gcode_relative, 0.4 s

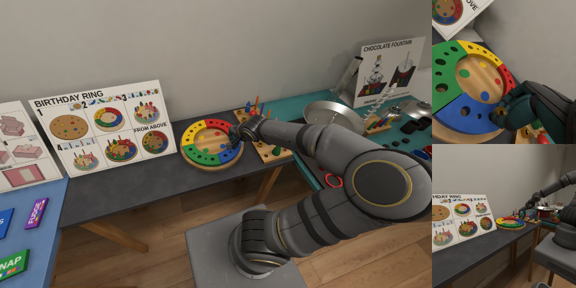R 415 -80 70, 1 -2 -100, 100 -1 1, 16, tips 13 24 104, 17 51 105, 3 53 105. Base. Camera 11 134 617, 60 -20 -78, -32 -95 0

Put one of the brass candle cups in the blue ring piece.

G91 G1 X-0.9 Y3.1 Z-5.4 A-3.3 B-0.5 C0.0 S0.8
